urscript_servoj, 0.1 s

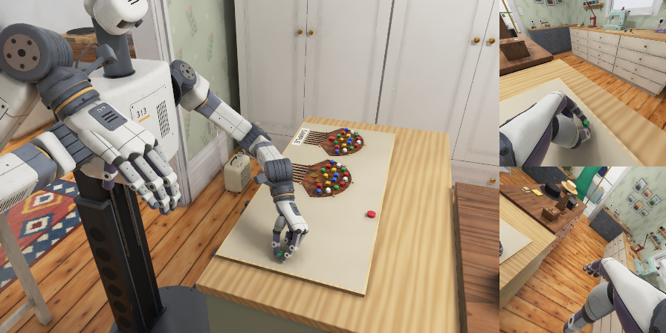R joints 121 83 -70 113 -85 103 -149, 400 -400 442, 0 0 -100, 100 0 0, 96, tips 15 -12 123, 21 106 124, 4 106 125, -13 107 122, -28 104 102. L joints 37 26 -56 104 44 -55 50, 502 -51 33, -19 -52 -83, -94 34 0, 3, tips 15 -34 124, 15 -61 125, 6 -45 65, -10 -42 58, -22 -41 53. Torso joints 723. Base. Camera 738 -768 759, -34 78 -52, 92 38 -4
servoj([2.1065, 1.4424, -1.2161, 1.9801, -1.4843, 1.8013, -2.5945]) # right
rq_move(0) # right
set_thumb([0.015, -0.012, 0.123]) # right
set_index([0.021, 0.106, 0.124]) # right
set_middle([0.004, 0.106, 0.125]) # right
set_ring([-0.013, 0.107, 0.122]) # right
set_little([-0.028, 0.104, 0.102]) # right
servoj([0.6485, 0.4489, -0.9759, 1.8149, 0.7640, -0.9598, 0.8720]) # left
rq_move(246) # left
set_thumb([0.015, -0.034, 0.124]) # left
set_index([0.015, -0.061, 0.125]) # left
set_middle([0.006, -0.045, 0.065]) # left
set_ring([-0.010, -0.042, 0.058]) # left
set_little([-0.022, -0.041, 0.053]) # left
set_torso([0.723])
set_base([0.000, 0.000, 0.0000])

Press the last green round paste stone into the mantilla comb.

servoj([2.1071, 1.4417, -1.2159, 1.9791, -1.4845, 1.8024, -2.5952]) # right
servoj([0.6149, 0.4769, -0.9535, 1.7864, 0.8733, -0.8455, 0.8336]) # left
rq_move(255) # left
set_thumb([0.016, -0.040, 0.122]) # left
set_index([0.016, -0.055, 0.123]) # left
set_middle([0.006, -0.045, 0.064]) # left
set_ring([-0.010, -0.041, 0.059]) # left
set_little([-0.021, -0.041, 0.053]) # left
set_base([0.000, 0.000, 0.0001])
